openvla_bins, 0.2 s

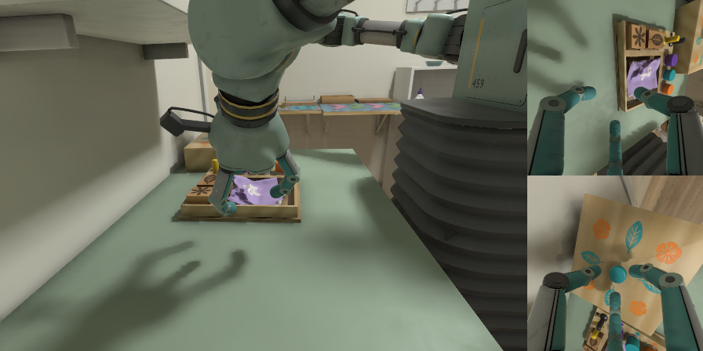R -93 -163 848, -30 86 41, 92 38 -13, 47, tips 0 -32 146, 27 16 146, -27 16 146. L -23 17 422, -5 58 81, -40 -76 52, 63, tips 0 39 147, 35 -20 147, -35 -20 147. Base. Camera 261, -3 -94 -35

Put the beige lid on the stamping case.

128 128 128 128 128 128 85 128 128 128 128 128 128 128 128 128 143 126 113 112 110 114 113 128 128 128 128 128 128 128 128 128 128 128 128
